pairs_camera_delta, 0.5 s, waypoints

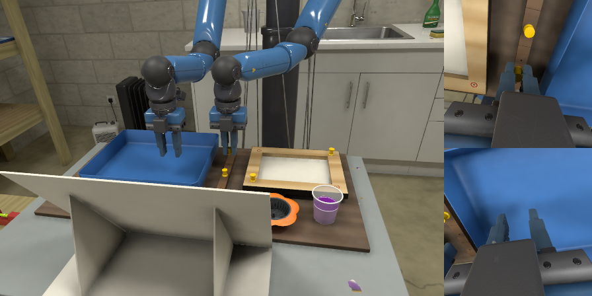R -142 8 857, 6 87 49, -98 -5 21, 33. L 23 4 874, 5 87 49, -98 -5 20, 14. Base. Camera 1297, -6 -87 -49

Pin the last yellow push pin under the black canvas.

R: position x=+139 y=+17 z=-29 | L: position x=+171 y=+34 z=-93 rotation rx=+0.2 ry=+0.1 rz=-0.2 grip=-14 | base forward=+0 left=+0 turn_left=+0.0
